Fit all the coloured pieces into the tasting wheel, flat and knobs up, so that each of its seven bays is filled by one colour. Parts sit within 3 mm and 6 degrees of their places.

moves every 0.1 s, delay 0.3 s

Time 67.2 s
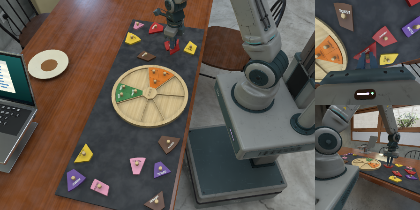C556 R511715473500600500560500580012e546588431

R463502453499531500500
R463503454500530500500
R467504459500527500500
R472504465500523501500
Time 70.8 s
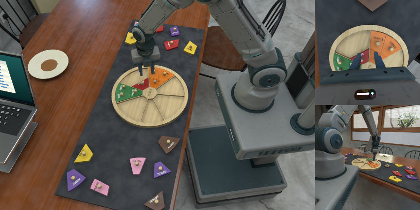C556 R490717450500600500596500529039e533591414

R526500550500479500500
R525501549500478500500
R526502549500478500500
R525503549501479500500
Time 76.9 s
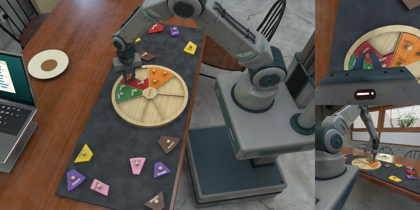C556 R467723440500600500597500526025e521601408

R513494543500489500507
R516495552500487500500
R518497557500486500508
R519498559500485500500
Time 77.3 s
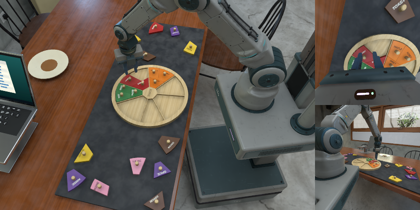C556 R470718450500600500594500534038e524600416

R519499560501485500500
R519500559501485500500
R519500558500485500500
R519501559500486500500
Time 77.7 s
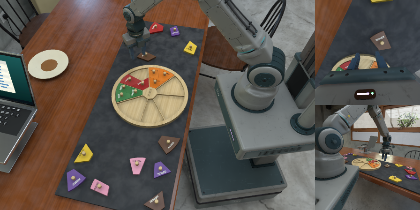C556 R479717478500600500583500556046e527602432

R519502559500485500500
R519502559500485500500
R518503558501486500500
R517505552501487500500
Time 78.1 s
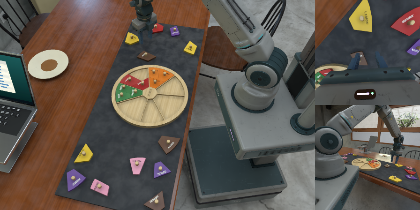C556 R486717501500600500570500572046e531608448

R514508543500489500500
R510511531500492501500
R506513520501495501500
R503508509501498500500
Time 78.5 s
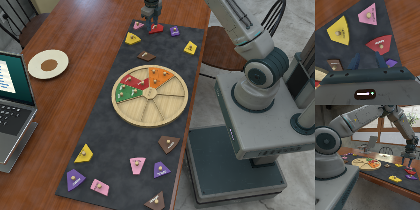C556 R494718525500600500553500585046e535618463

hold
R500500500
hold
R500501500
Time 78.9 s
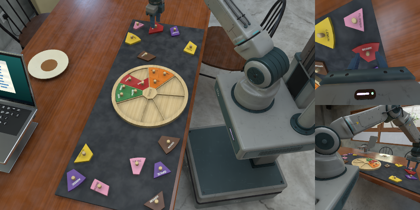C556 R496723532500600500548500588046e536622467

R500508500
R501514500
R500513500
R500507500500500500460
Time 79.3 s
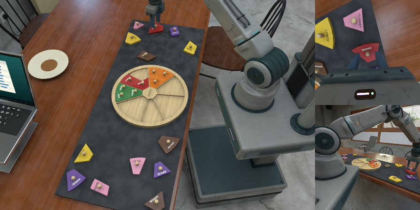C556 R496724532500600500548500588046e536623467

R500502500500500500460
R500501500500500500460
R500500499500500500487
R500498499
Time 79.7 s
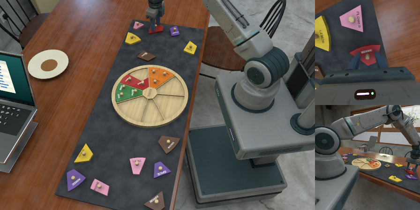C556 R496728532500600500548500588014e535625468

R500489500
R500480499
R498476491500502500500
R496479481500506500500
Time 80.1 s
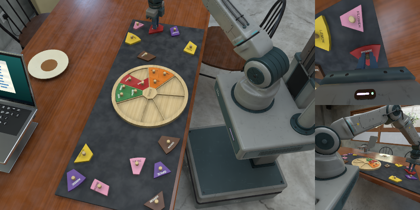C556 R496725532500600500548500588012e536624467

R492483467500510500500
R489487456500513500500
R487492447500515500500
R487495441499517500500
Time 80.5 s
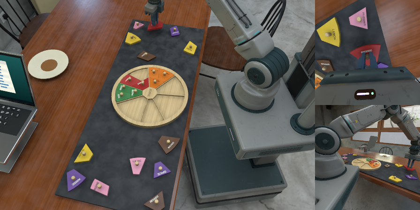C556 R494717524500600500555500583012e536615460

R486497439499518499500
R486498439500518499500
R486500439500518500500
R486501439500518500500
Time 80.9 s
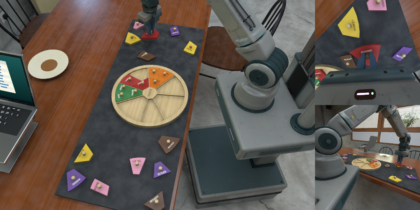C556 R489715499500600500574500567012e532604444

R486502440499518500500
R486502441499518500500
R488503447500516500500
R489505455500513500500
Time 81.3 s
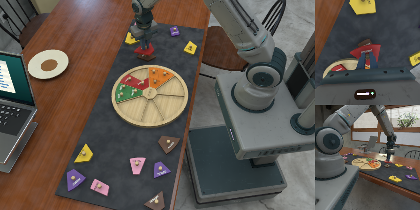C556 R482715472500600500590500544012e529598427

R493506468499509500500
R496507480499506500500
R498504491500503500500
R499501497
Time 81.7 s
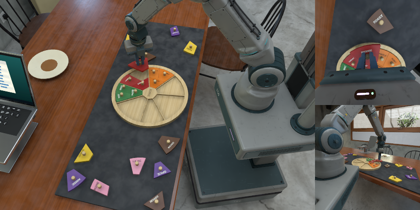C556 R478717453500600500597500525012e527596415

hold
hold
R500505500505500503500
R501510501509500506500
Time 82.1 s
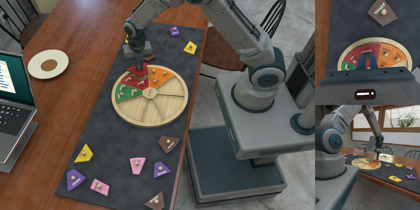C556 R478718451500600500597500523012e526597414

R501511500507500505500
R501510500
R501508497
R502504495
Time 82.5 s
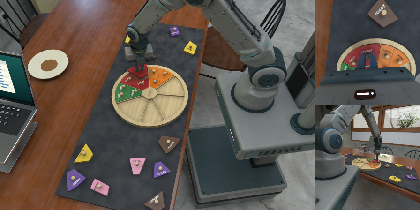C556 R478722451494599509597504523012e526597411

R501504496495500497500
R500506499491500494500
R499506500492500495500
hold
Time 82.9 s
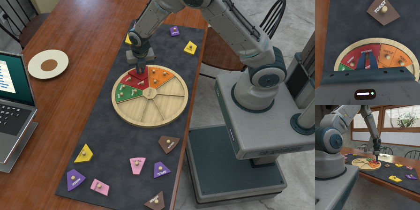C556 R478725450497600504597502523012e525598412

hold
hold
R500500499500500500515
R500500499500500500513
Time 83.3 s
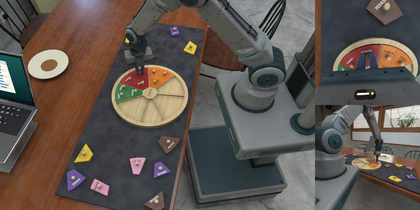C556 R478726450500600500597500522012e523600416

hold
hold
R501498501
R500489500
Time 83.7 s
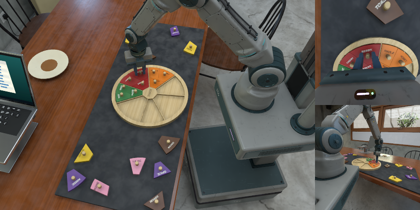C556 R478726449500600500597500523025e523600415

R500481502500499500500
R499482510500494500500
R499489521500489500507
R497493536500482500500
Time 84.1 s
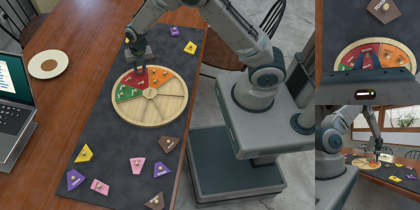C556 R478721450500600500597500523025e525598414

R496494548500474500510
R496496558500469500500
R496498563500466500507
R495498565500465500500
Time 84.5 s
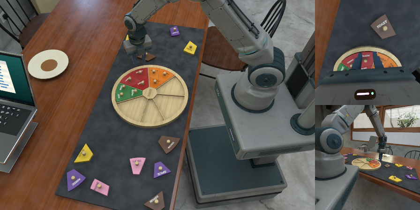C556 R477717467500600500584500554039e527599424

R495499566500464500500
R496500566500464501500
R496502566500464501500
R495502565501465501500
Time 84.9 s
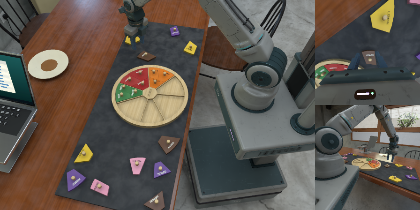C556 R475716492501600500551500586046e527608444

R495504564501465501500
R496506558501468501500
R497509549501474500500
R497511534501481500500
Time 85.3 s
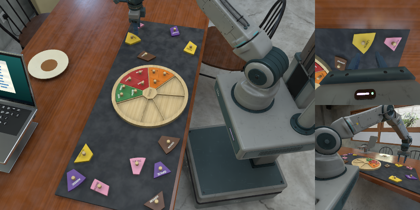C556 R473717521500600500500500600046e529626463

R498513522500488501500
R498508510500494501500
R499503503
hold
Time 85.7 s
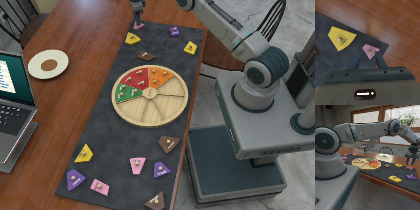C556 R472722538500600499469501595046e529648473

hold
R501508500
R503514499
R502513499
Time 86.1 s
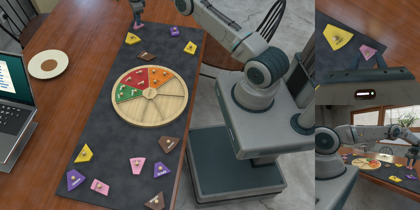C556 R471723538500600500468500595046e529649473

R501507500501500500460
R500503500501500500460
R500500500500500500472
hold
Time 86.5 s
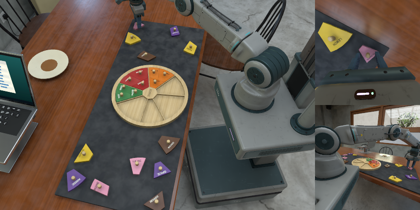C556 R472728537500600500468500595028e529650473

R500498500
R500489500
R500480499500501500500
R501477491500505500500
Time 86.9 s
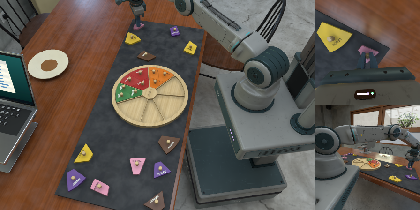C556 R472727537500600500468500595012e529650473

R502480481500510500500
R503483467500517500500
R505487455500524500500
R507492447499529499500
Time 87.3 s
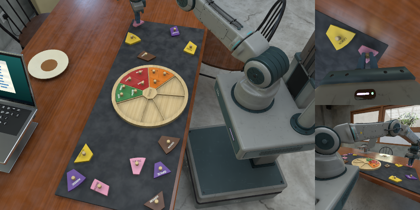C556 R473719534500600500476500597012e530639470

R508496442499531499500
R509498440499532499500
R509497439500533500500
R508498440500533500500
